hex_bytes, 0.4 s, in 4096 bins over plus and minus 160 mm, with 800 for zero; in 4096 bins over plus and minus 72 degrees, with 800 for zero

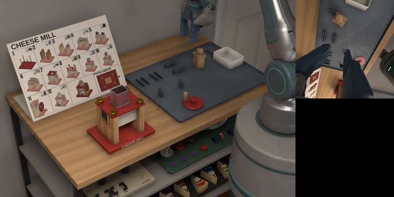R 187 971 1737, 0 100 -1, 60 0 -80, 40. Base. Camera 1165, 0 59 81, 100 -1 0

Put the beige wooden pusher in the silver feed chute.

BAC6C19F18008008008DE800800800
